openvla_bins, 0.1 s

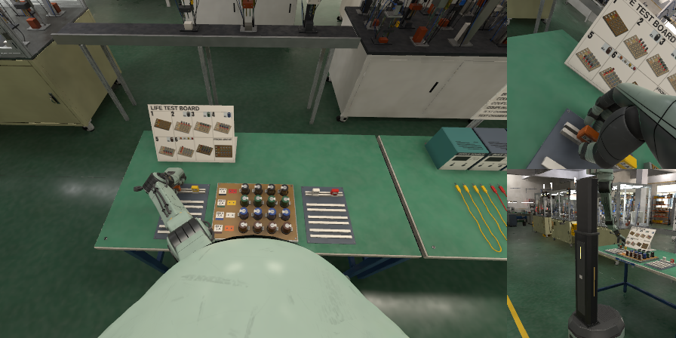R -372 88 1076, 0 58 82, 3 -82 58, 31, tips 19 32 149, 30 81 150, 8 82 150, -13 48 80. Base. Head 0 55. Camera 978, 0 -57 -82

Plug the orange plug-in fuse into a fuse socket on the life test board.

128 128 128 128 128 128 64 128 130 128 128 128 128 128 126 127 128 128 128 128 128 128 128 128
